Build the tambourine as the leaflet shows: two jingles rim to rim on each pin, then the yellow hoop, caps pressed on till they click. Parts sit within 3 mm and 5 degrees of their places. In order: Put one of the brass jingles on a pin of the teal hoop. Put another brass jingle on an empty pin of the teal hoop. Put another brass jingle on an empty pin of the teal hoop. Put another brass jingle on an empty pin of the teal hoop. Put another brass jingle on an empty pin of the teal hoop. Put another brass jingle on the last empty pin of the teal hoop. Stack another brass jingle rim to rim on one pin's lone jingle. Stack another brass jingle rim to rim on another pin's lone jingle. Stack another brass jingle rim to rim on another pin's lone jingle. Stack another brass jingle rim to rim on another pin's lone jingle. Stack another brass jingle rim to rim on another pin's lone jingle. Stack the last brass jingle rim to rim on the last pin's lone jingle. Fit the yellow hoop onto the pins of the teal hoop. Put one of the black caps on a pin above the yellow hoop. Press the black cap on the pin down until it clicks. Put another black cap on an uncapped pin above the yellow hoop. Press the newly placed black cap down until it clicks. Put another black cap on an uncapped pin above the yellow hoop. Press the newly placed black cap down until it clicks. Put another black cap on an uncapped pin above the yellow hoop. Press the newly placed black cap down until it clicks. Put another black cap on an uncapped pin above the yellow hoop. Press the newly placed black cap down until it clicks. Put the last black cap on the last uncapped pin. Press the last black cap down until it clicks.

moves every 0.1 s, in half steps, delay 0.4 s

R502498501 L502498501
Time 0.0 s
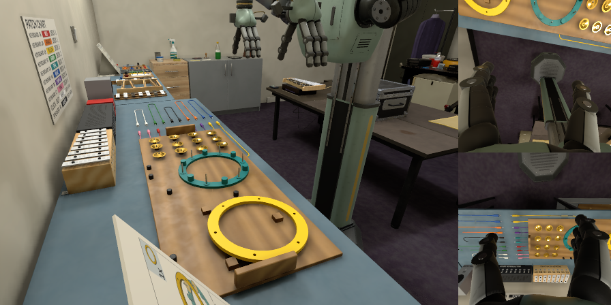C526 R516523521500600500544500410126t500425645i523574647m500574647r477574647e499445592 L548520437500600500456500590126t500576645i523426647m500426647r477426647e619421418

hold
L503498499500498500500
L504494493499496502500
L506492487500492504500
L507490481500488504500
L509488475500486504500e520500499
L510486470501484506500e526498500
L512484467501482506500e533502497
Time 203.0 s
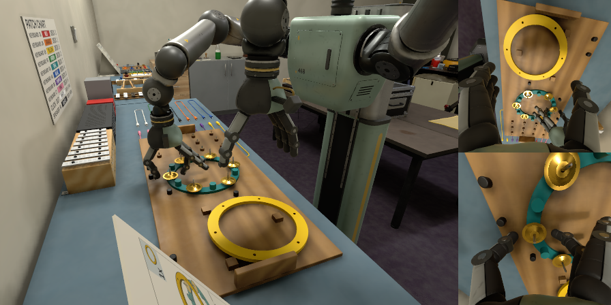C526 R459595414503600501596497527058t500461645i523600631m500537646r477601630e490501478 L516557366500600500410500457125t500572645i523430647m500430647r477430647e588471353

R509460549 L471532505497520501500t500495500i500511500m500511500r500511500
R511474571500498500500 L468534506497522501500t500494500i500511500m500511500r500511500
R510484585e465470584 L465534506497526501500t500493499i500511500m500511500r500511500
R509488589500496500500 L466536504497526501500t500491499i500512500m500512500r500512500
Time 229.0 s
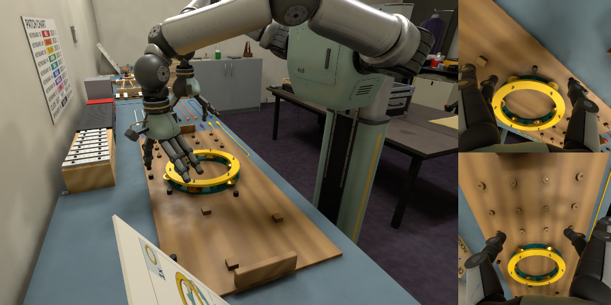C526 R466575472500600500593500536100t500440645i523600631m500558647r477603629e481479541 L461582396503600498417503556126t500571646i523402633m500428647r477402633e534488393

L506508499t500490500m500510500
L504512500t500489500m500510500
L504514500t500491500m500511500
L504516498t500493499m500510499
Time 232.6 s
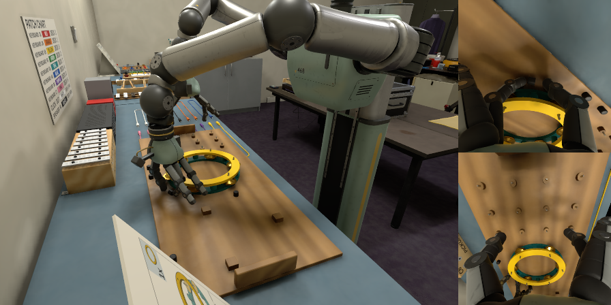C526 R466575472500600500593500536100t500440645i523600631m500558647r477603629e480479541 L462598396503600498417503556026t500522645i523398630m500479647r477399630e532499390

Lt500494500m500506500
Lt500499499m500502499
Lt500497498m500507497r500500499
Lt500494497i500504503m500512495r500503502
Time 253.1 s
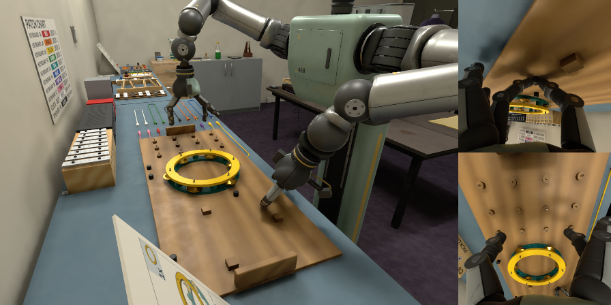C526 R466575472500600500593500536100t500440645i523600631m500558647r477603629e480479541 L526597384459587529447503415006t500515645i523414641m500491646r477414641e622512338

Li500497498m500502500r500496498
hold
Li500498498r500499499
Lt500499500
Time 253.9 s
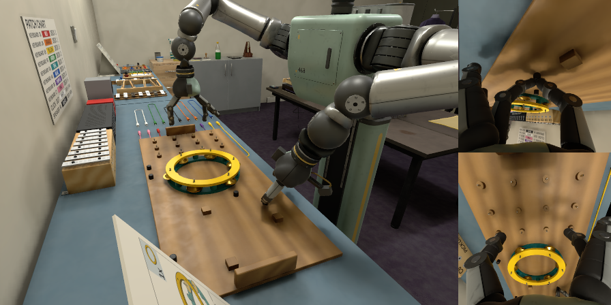C526 R466575472500600500593500536100t500440645i523600631m500558647r477603629e480479541 L526596384459587529447503415000t500512644i523410639m500495645r477410639e623512338

L501490503
L502486501t500498500
L503486502t500498499m500502499
Lt500499501i500488491m500500502r500488491
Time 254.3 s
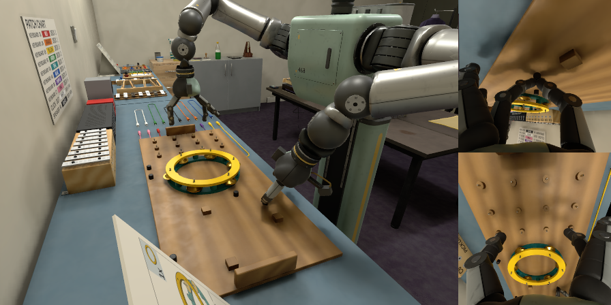C526 R466575472500600500593500536100t500440645i523600631m500558647r477603629e480479541 L526596384459587529447503415000t500512644i523409638m500496645r477410638e623512338

Lt500496501
hold
Lt500495500m500501500
Lt500499499m500503499
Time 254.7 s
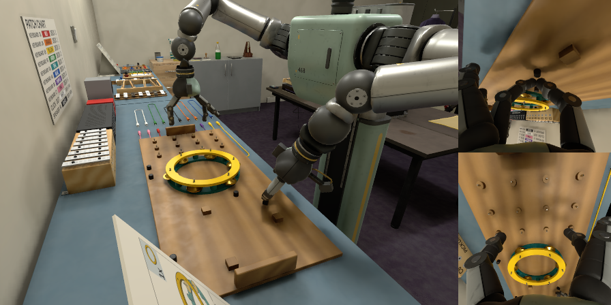C526 R466575472500600500593500536100t500440645i523600631m500558647r477603629e480479541 L527594384459587529447503415000t500511644i523409638m500496645r477409638e623511338

Lt500503499m500498499
L501498503t500510499m500490499
Lt500513500m500484500e496492500
Lt500512500m500485500
hold
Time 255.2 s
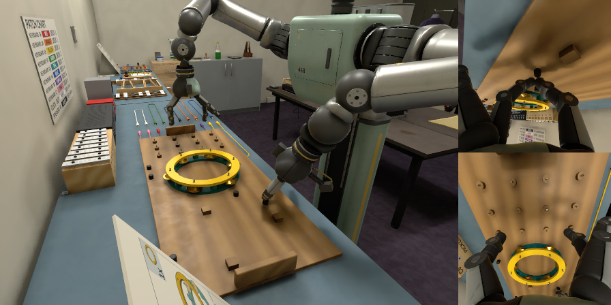C526 R466575472500600500593500536100t500440645i523600631m500558647r477603629e480479541 L527594384459587529447503415000t500509646i523398629m500494647r477398630e623511338

hold
hold
hold
L499496502
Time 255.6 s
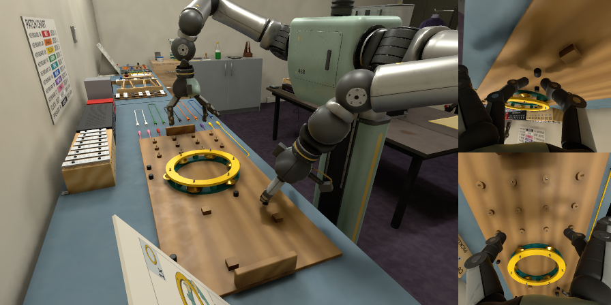C526 R466575472500600500593500536100t500440645i523600631m500558647r477603629e481480541 L526594384459587529447503415022t500521645i523398629m500481647r477398630e623510338

hold
L501496503499502502500
L502496504497506501500
L501494503494512498500
L499494502492518497500
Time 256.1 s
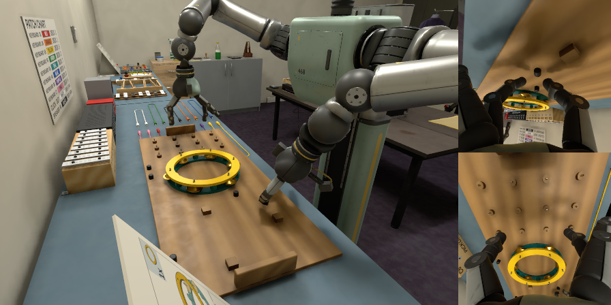C526 R466575472500600500593500536100t500440645i523600631m500558647r477603629e481480541 L526593384459587529447503415028t500523645i523398629m500478647r477398630e623510338

L502494501492522497500
L502494501492524497500
L501492503491526496500
L499492502488528497500
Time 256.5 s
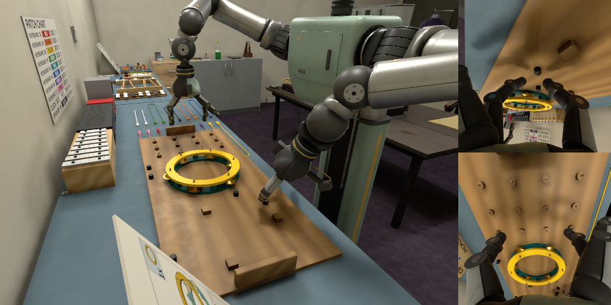C526 R466575472500600500593500536100t500440645i523600631m500558647r477603629e481480541 L526593385462588529442501419028t500523645i523398629m500478647r477398630e622510338

L499492502488528497500
L501492503488530497500
L501492503488532497500
L500492500488532497500
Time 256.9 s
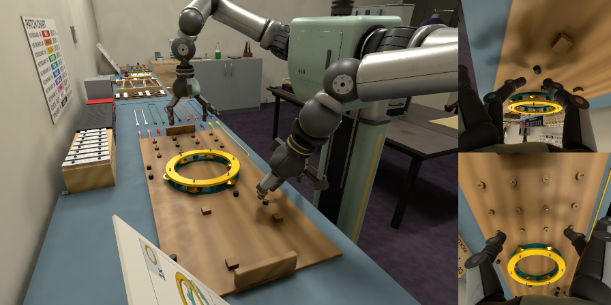C526 R466575472500600500593500536100t500440645i523600631m500558647r477603629e481480541 L526592384469590530427498431028t500523645i523398629m500478647r477398630e617507337

L500492500489532495500
L499492502488532497500e455472507
L497494501486532496500
L497498498486532496500
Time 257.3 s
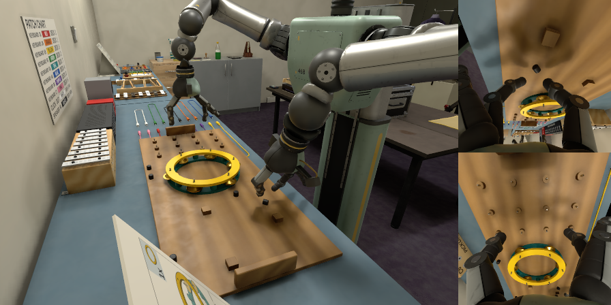C526 R466575472500600500593500536100t500440645i523600631m500558647r477603629e481480541 L526590384478594527414494450028t500523645i523398629m500478647r477398630e610503338

L497502498488534497500
L498502499488534497500
L499502502488532497500
L501502503488530497500
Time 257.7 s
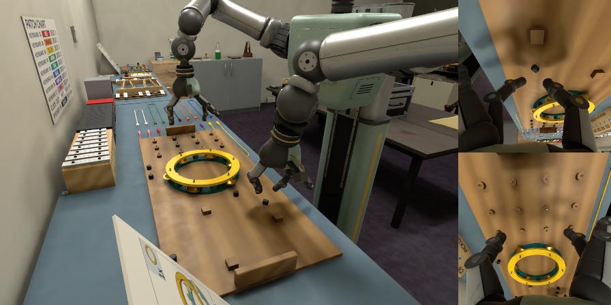C526 R466575472500600500593500536100t500440645i523600631m500558647r477603629e480479541 L526589384487597523404493473028t500523645i523398629m500478647r477398630e602498339

L501504503486532496500
L501504503488530497500e460480517
L501504503488528497500
L503504502489528498500
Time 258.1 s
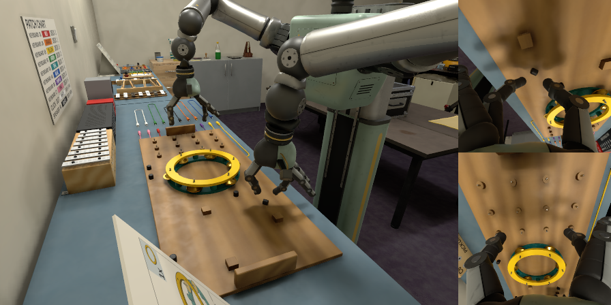C526 R466575472500600500593500536100t500440645i523600631m500558647r477603629e480479541 L525590383494598516400494499028t500523645i523398629m500478647r477398630e594495341

L502504504491526496500
L501504503491524496500
L501502503491522499500
L501502503491520499500
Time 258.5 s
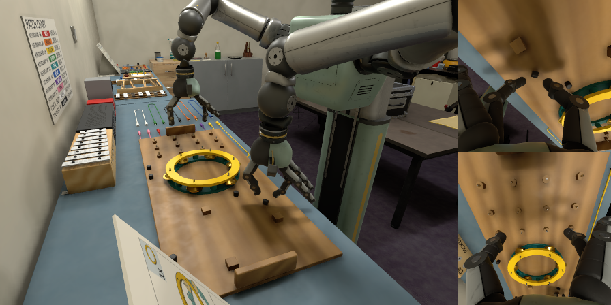C526 R466575472500600500593500536100t500440645i523600631m500558647r477603629e480479541 L525592383499600508402498521028t500523645i523398629m500478647r477398630e586491344

L501502503494514498500
L502502501497508498500
L502500501498504499500
L501500503
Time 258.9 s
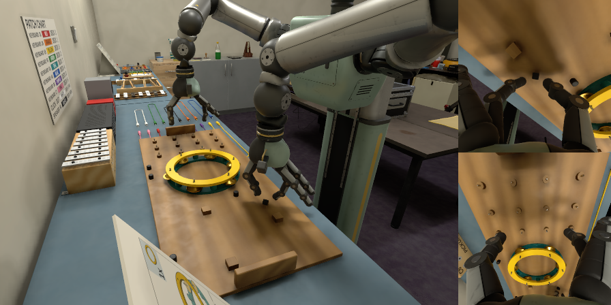C526 R466575472500600500593500536100t500440645i523600631m500558647r477603629e480479541 L525593384502600501408501539028t500523645i523398629m500478647r477398630e581489346

hold
hold
L500498500
hold
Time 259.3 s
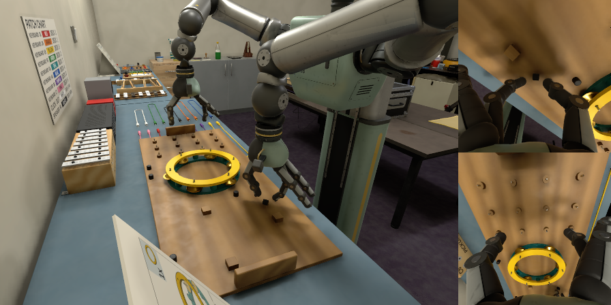C526 R466575472500600500593500536100t500440645i523600631m500558647r477603629e480479541 L525593384503600498410504544028t500523645i523398629m500478647r477398630e578489348

hold
hold
hold
hold
hold
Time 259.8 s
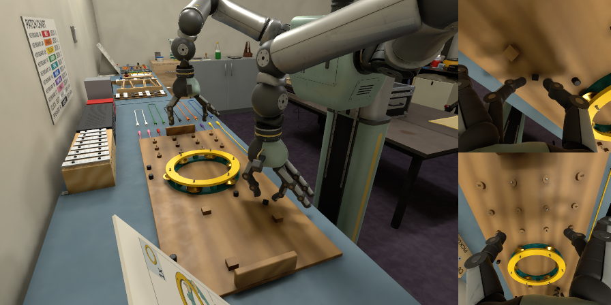C526 R466575472500600500593500536100t500440645i523600631m500558647r477603629e480479541 L525593384503600498410504544028t500523645i523398629m500478647r477398630e578489348

L502500501
L503504502
L503506502
L502508501
L502510501500498500500
L502512501
L502510501
L502508501499498502500
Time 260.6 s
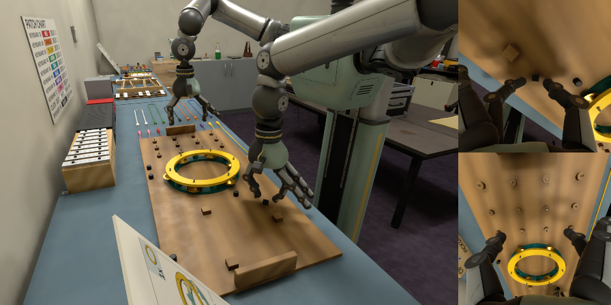C526 R466575472500600500593500536100t500440645i523600631m500558647r477603629e480479541 L525594384503600498410504544028t500523645i523398629m500478647r477398630e577489348

L502506501
hold
L502500501
hold
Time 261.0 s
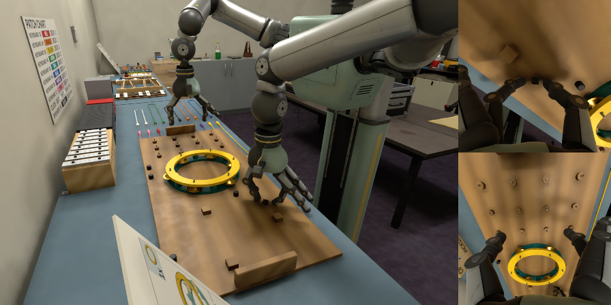C526 R466575472500600500593500536100t500440645i523600631m500558647r477603629e480479541 L525597384503600499410504543028t500523645i523398629m500478647r477398630e577491347

L502500501
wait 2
Lt500497500m500504500
Lt500495500m500505500
Lm500505500
Lt500495500m500505500
Lt500495500m500505500
Lt500495500m500505500
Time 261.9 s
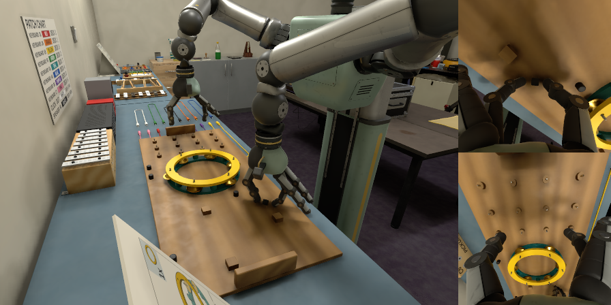C526 R466575472500600500593500536100t500440645i523600631m500558647r477603629e480479541 L525598384503600498409503542027t500523645i523398629m500478647r477398630e576491347

Lt500495500m500505500
Lt500495500m500505500
Lt500499500m500501500
Lt500497498i500501501m500506497r500501501
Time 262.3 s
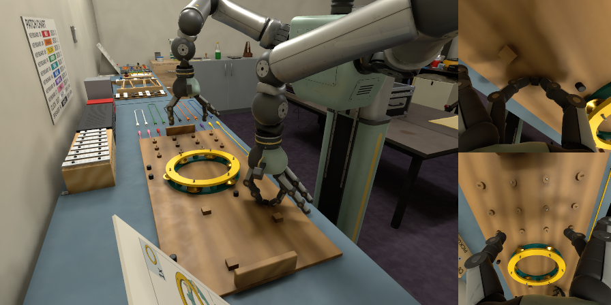C526 R466575472500600500593500536100t500440645i523600631m500558647r477603629e480479541 L525598384503600498409503542017t500519645i523398629m500483647r477398630e576491347

Lt500494497i500506505m500511495r500505504
Lr500506505
Lt500493498i500506505r500506505
Li500506505r500506505
Lt500494498i500507505r500506505
Li500507505r500507505
